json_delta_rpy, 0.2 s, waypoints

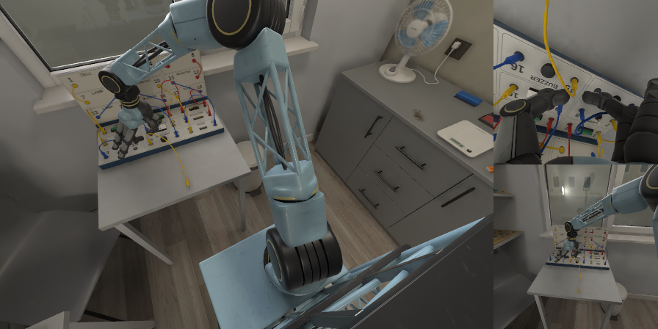R 738 268 78, 10 7 -99, -38 92 3, 20, tips 0 -23 158, 30 124 158, 0 21 160, -30 115 165. Base. Camera 6 170 693, 53 -27 -80, -46 -89 0

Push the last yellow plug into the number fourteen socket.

{"arm": {"position": {"x": -8.6, "y": -5.5, "z": 51.8}, "rotation": {"roll": 0.9, "pitch": 0.7, "yaw": 0.0}, "grip": 0.15, "thumb": {"thumb_x": 0.0, "thumb_y": -1.2, "thumb_z": -0.4}, "index": {"index_x": 0.0, "index_y": 0.6, "index_z": -1.4}, "middle": {"middle_x": 0.0, "middle_y": 0.3, "middle_z": 0.6}, "ring": {"ring_x": 0.0, "ring_y": 5.0, "ring_z": -4.0}}, "base": {"forward": 0.1, "left": 0.0, "turn_left": 0.0}}
